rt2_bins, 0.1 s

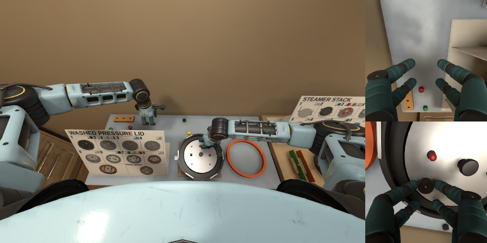R 346 -139 89, 9 2 -100, -25 97 0, 24, tips 18 -20 131, 19 20 131, -19 18 131, -19 -18 131. L 460 170 156, 0 0 -100, -100 3 0, 34, tips 18 25 131, 19 -25 131, -19 -25 131, -19 25 131. Base. Head 0 60. Camera 120 0 729, 49 0 -87, 0 -100 0

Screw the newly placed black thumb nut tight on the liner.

0 128 128 128 128 128 130 238 128 131 126 128 124 126 128 123 126 128 133 125 128 128 128 128 128 128 178 128 128 128 128 128 128 128 128 128 128 128 128 128 128 128 128 128
